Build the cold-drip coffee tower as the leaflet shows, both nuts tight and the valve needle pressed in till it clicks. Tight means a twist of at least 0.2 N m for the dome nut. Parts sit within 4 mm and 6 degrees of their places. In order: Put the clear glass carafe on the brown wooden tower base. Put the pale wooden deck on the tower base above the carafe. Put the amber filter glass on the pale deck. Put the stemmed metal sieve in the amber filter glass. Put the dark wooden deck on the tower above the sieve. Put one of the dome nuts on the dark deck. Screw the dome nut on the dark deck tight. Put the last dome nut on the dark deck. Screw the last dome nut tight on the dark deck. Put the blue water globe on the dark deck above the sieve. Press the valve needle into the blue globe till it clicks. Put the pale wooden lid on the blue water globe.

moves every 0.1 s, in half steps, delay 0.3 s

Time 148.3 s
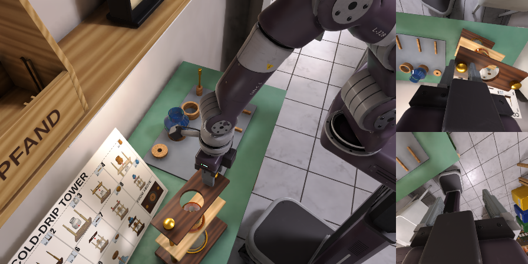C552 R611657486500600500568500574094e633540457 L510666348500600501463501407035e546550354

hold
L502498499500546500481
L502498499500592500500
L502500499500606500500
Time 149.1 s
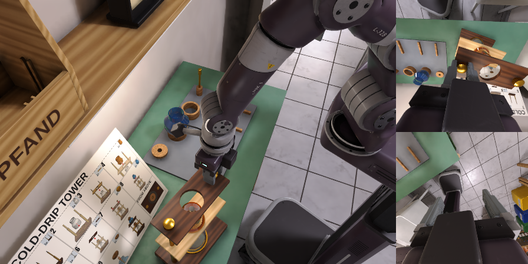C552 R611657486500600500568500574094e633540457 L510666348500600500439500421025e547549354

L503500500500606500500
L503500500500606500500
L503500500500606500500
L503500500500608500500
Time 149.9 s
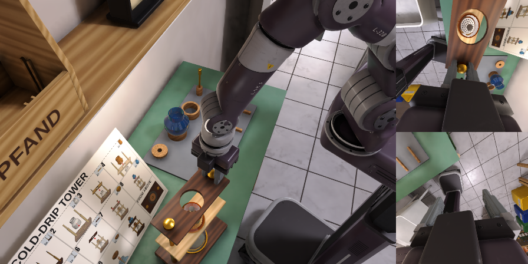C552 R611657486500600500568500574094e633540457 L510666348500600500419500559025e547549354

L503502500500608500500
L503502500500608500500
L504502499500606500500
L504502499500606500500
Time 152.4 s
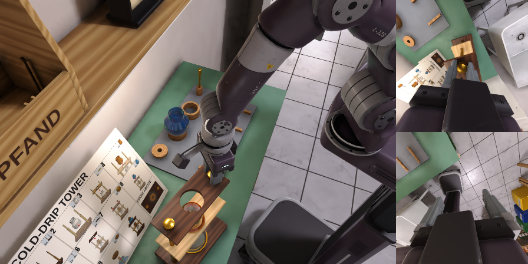C552 R611657486500600500568500574094e633540457 L510666348500600500543500410027e546550354

L503498500500402500500
L503500500500402500500
L503500500500404500500
L503498500500404500500
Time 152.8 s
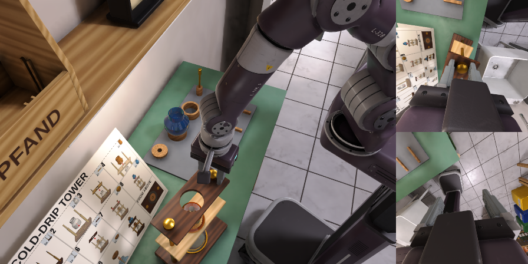C552 R611657486500600500568500574094e633540457 L510666348500600501593500462035e546550354

L503498498500404500500
L503498498500402500500
L502498499500404500500
L502498499500410500500
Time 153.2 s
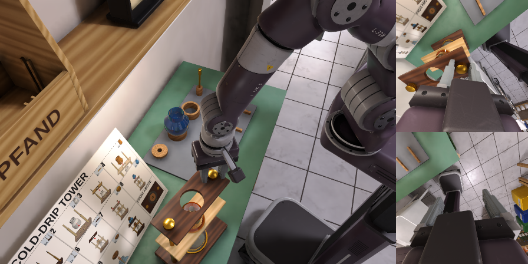C552 R611657486500600500568500574094e633540457 L510666349500600501594500535035e546550354

L503498500500444500500
hold
hold
hold
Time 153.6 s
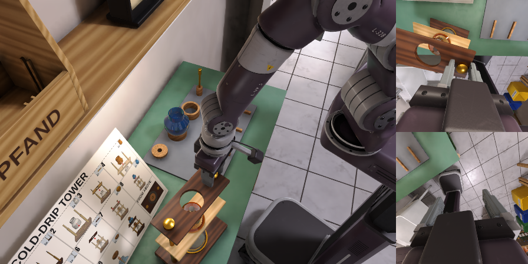C552 R611657486500600500568500574094e633540457 L510666348500600500550500587035e546550353

L502498499500536500481
L503498500500570500500
L503498500500580500500
L503500500500578500500
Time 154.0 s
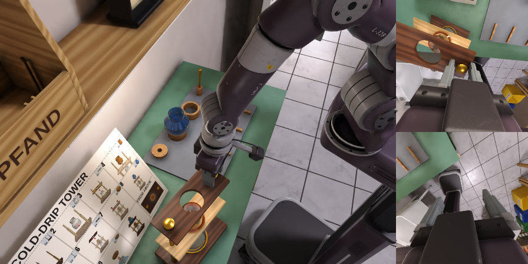C552 R611657486500600500568500574094e633540457 L510666348500600500551500586033e546550354

L503500500500564500500
L502500499500550500500
L502498499500542500500
L502498499500540500500
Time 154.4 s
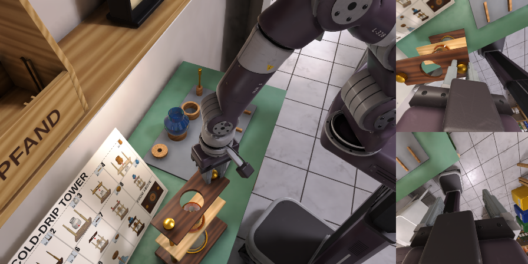C552 R611657486500600500568500574094e633540457 L510666348500600500590500543025e546550354

L503498500500540500500
L503498500500542500500
L503498500500542500500
L503498500500542500500
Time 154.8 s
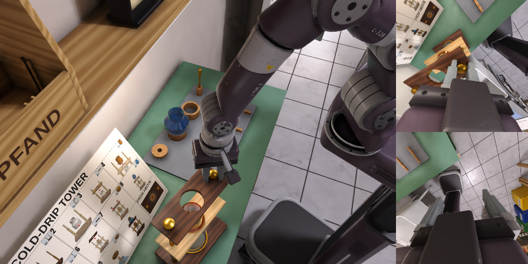C552 R611657486500600500568500574094e633540457 L510666348500600500599500511025e546550353

L503498500500542500500
L503498500500540500500
L503498500500540500500
L503498500500540500500
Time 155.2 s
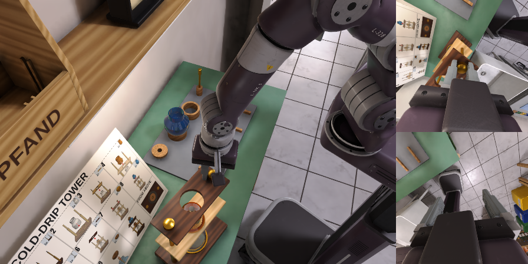C552 R611657486500600500568500574094e633540457 L510666348500600500598500479025e546550354

L503498500500532500500
L502498499500520500500
L502498499500514500500
L502498499500514500500
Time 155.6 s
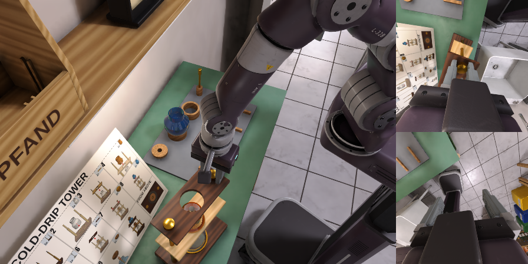C552 R611657486500600500568500574094e633540457 L510666348500600500589500454026e546550354

L502498499501514502500
L503498500501516502500
L503498500500526500500
L503498500500536500500
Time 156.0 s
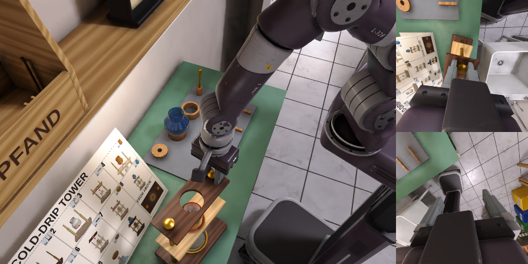C552 R611657486500600500568500574094e633540457 L510666348501600500582500442025e546550354

L503498500500540500500
L503498500500492500500
hold
hold
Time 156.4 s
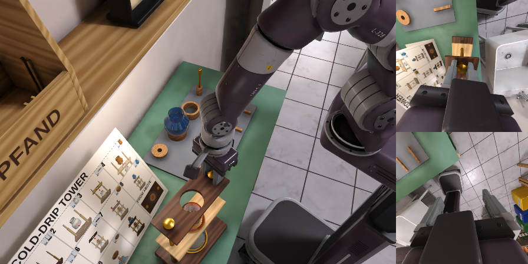C552 R611657486500600500568500574094e633540457 L510666348500600501567500426025e546550353

hold
hold
L502498499500514500500
L502498499500526500500
L502498499500522500500
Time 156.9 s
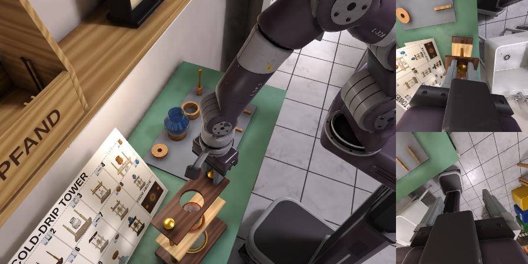C552 R611657486500600500568500574094e633540457 L510666348501600501572500430025e546550353

hold
L503498500
hold
hold
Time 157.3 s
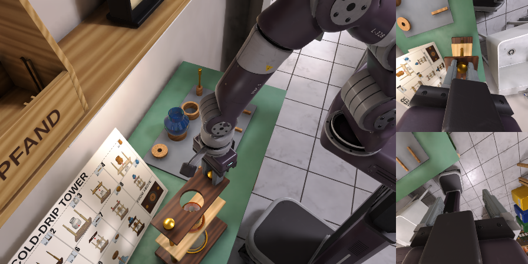C552 R611657486500600500568500574094e633540457 L510666348501600501563500422025e546550353

L503498500500512500500
L503498500500522500500
L503498500501516502500
hold
L503498500500502500500
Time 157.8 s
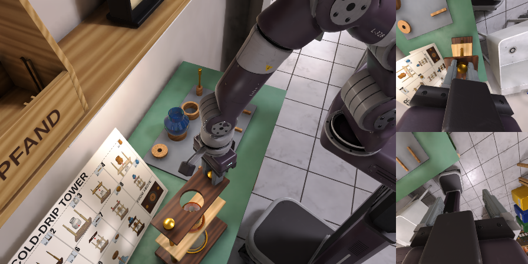C552 R611657486500600500568500574094e633540457 L510666348501600501558500418025e546550353

hold
hold
L503498500500512500500
L503498500500520500500
L503498500500516500500
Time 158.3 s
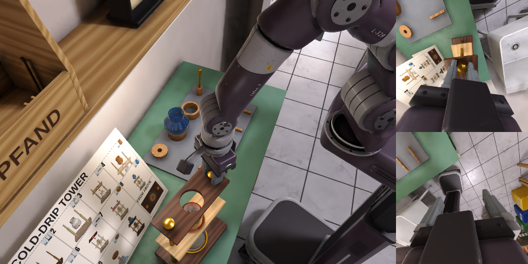C552 R611657486500600500568500574094e633540457 L510666348501600501554500416025e546550353

hold
hold
L502498499500500500515
hold
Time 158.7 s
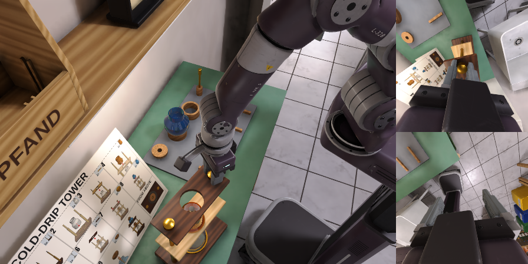C552 R611657486500600500568500574094e633540457 L510666348501600501546500411025e546550353

hold
hold
L503494500
L503474500
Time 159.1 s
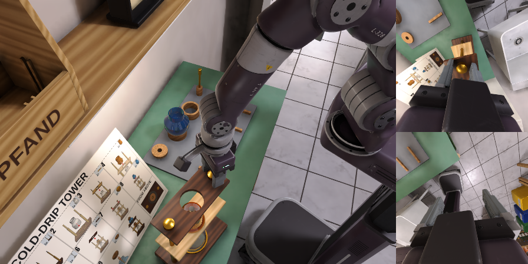C552 R611657486500600500568500574094e633540457 L510666348501600501545500411040e546550353

L502454503500496503500
L500448526500484503500
L497456548500476500538
L491478566500470500500
L486500575500464503500
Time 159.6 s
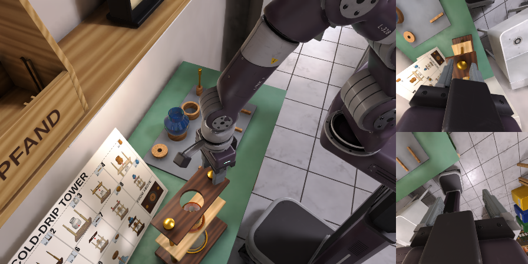C552 R611657486500600500568500574094e633540457 L510661349500600501546500411040e550547354

L488528568501464502500
L495548558502464503500
L500558548502462503500
L503558546502464503500
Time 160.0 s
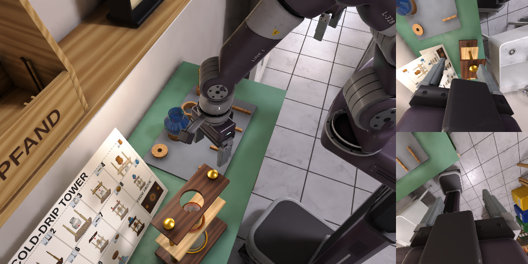C552 R611657486500600500568500574094e633540457 L508656362499600499565500424078e552544361

L500554548504464502500
L497548554504464502500
L491540556504464502500
L485534558504464502500
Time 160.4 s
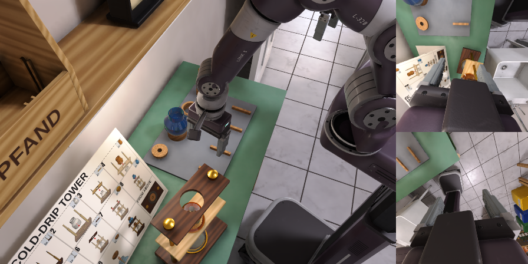C552 R611657486500600500568500574094e633540457 L507668374497600499583502445078e545551368

L482530561504464502500
L479528563505464503500
L476526566505464503500
L474526567505464503500
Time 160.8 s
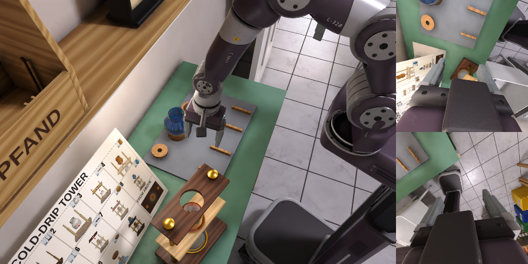C552 R611657486500600500568500574094e633540457 L504677386496600500595504470078e539559376

L473524565505464503500
L473522565507464502500
L473522565507464502500
L471524566506464501500
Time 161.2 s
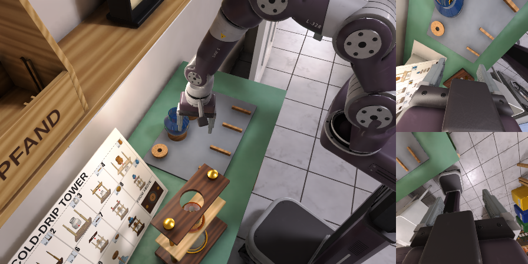C552 R611657486500600500568500574094e633540457 L499682399495600502600505494078e535566385

L471526569509464498500
L471530569512466498500
L471530566512468498500
L476530560509472498500
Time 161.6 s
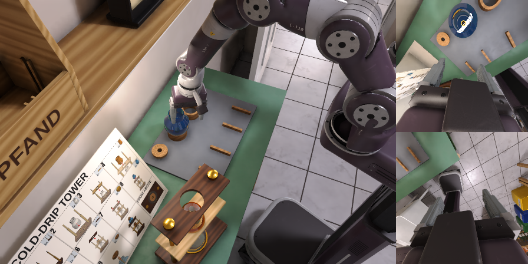C552 R611657486500600500568500574094e633540457 L493688413493600503597506522078e532575393

L484530544506478498500
L488530527504486499500
L494522512503492500500
L500514503
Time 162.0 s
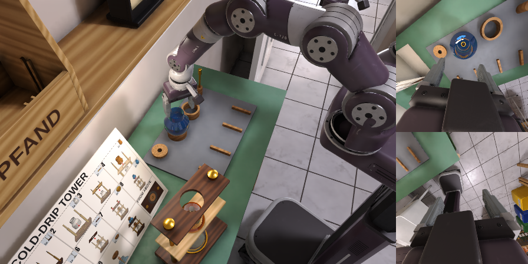C552 R611657486500600500568500574094e633540457 L485695430494599508588502548078e528586399

L500510500501500502500
L500506500
hold
L502500499
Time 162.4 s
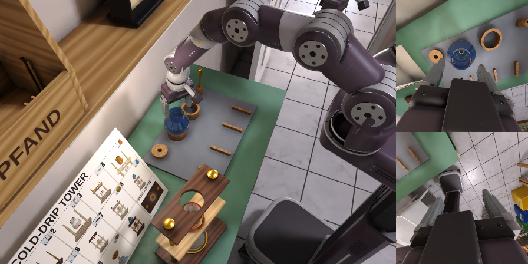C552 R611657486500600500568500574094e633540457 L483700434494599509584500554078e527593401

hold
hold
hold
hold
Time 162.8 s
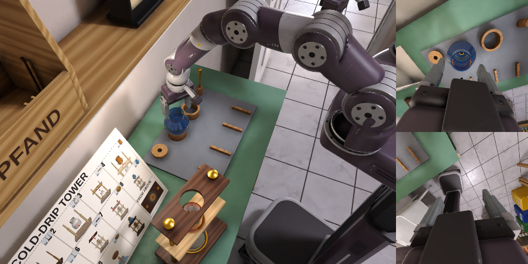C552 R611657486500600500568500574094e633540457 L483701434494599509584500554078e527594402

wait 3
L497514500
L496528501
L497528502501500502500
L498524501
L500516500
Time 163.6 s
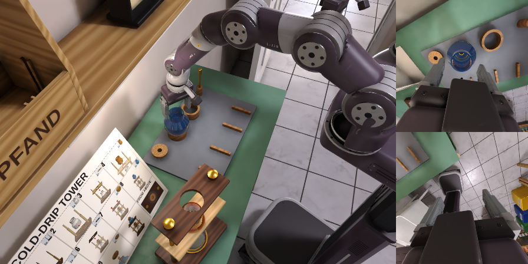C552 R611657486500600500568500574094e633540457 L483703434494599509584500554078e527595402

L501508502
L503504500
hold
hold
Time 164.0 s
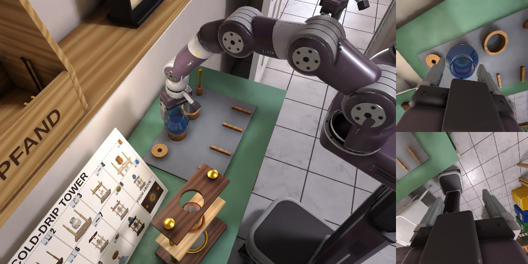C552 R611657486500600500568500574094e633540457 L482708434493599510584500554078e526601402

L502498499500500500469
hold
hold
hold
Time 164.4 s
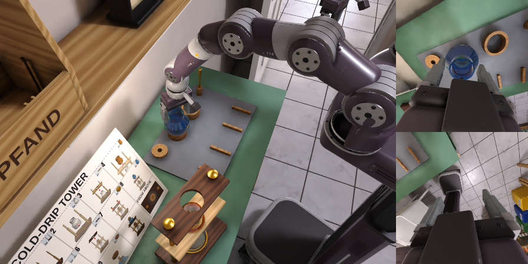C552 R611657486500600500568500574094e633540457 L482709435493599510584501554078e526601402

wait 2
L502472499
L500446497
L503436495502498499500
L508442488500496500500
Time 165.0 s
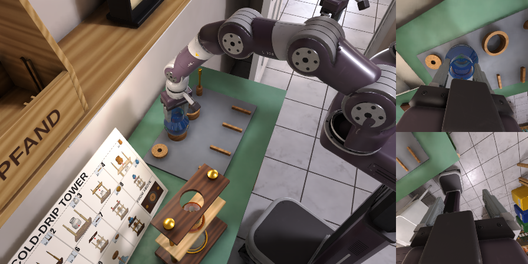C552 R611657486500600500568500574094e633540457 L482709435493599510584501554055e526601402

L513452464498490501500
L515462439498484501500
L518464419497478502500
L519458408497474502500
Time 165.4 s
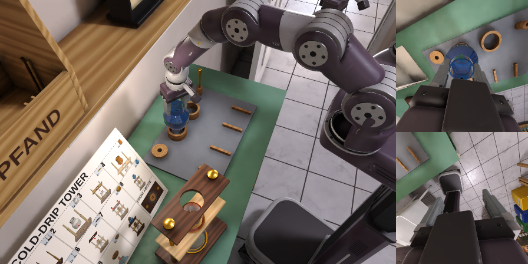C552 R611657486500600500568500574094e633540457 L482698434493599510583500556055e527591401

L517450409498472501500
L516442411500472500500
L512438416500472500500
L510436416500470500500
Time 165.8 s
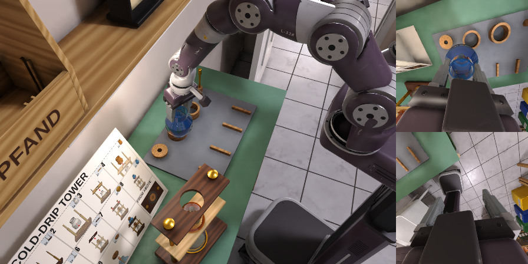C552 R611657486500600500568500574094e633540457 L486689418489599508573503568055e530577392

L508434417500468500500
L509432418501468502500
L509432421501470502500
L509430421501468502500
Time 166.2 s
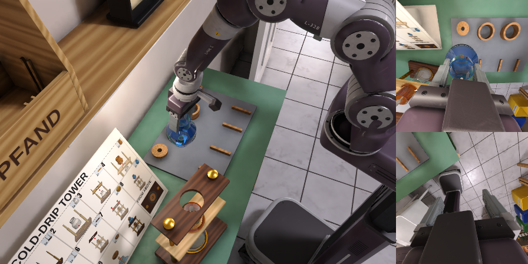C552 R611657486500600500568500574094e633540457 L488677399487599506557503582055e535563381

L506430424501468502500
L504430425501470502500
L501428425500470503500
L502430422500468503500
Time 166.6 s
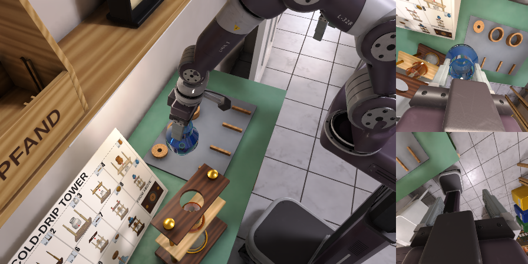C552 R611657486500600500568500574094e633540457 L490664383485599505539502592055e543552370

L508438414500470503500
L515448406500472503500
L521458401501472502500
L528470401501474502500
